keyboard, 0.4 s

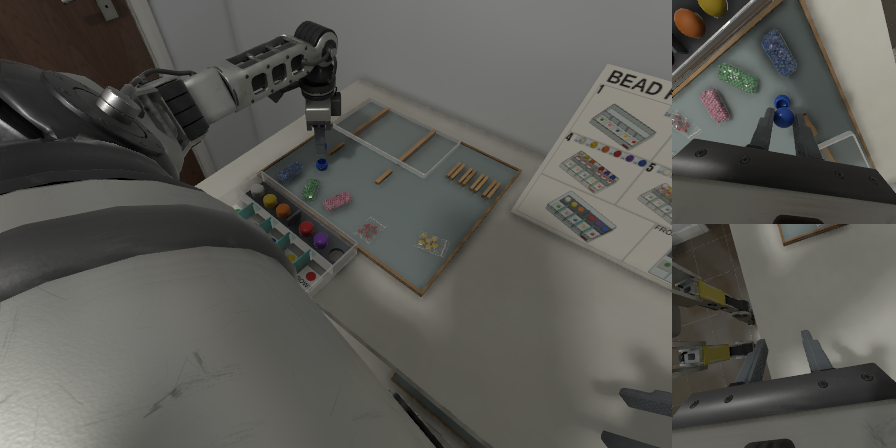R 309 397 40, -35 87 36, 71 0 70, 48. L -35 462 579, 0 100 0, -3 0 100, 27. Base. Head 50 53. Camera 1341, 0 80 61, 100 0 0

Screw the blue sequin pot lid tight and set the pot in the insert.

L> f32 s2 x27
